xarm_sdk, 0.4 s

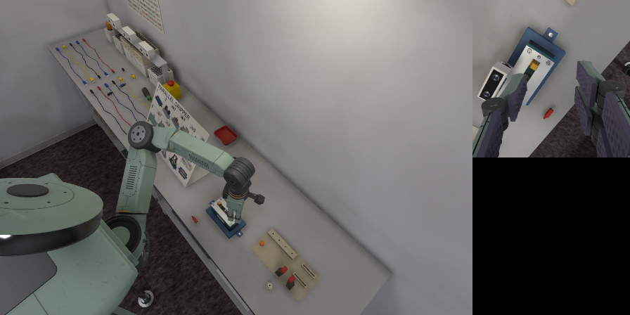R 561 -157 212, 0 0 -100, -90 -45 0, 47. Base. Camera 235 -414 1094, 46 38 -81, 67 -74 3
arm.set_servo_cartesian([560.8, -157.3, 212.1, 179.9, -0.1, -63.6])
arm.set_gripper_position(336)
base.move(0.0, 0.0, 0.0)

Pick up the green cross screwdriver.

arm.set_servo_cartesian([540.0, -98.7, 212.2, 180.2, 0.1, -45.7])
arm.set_gripper_position(357)
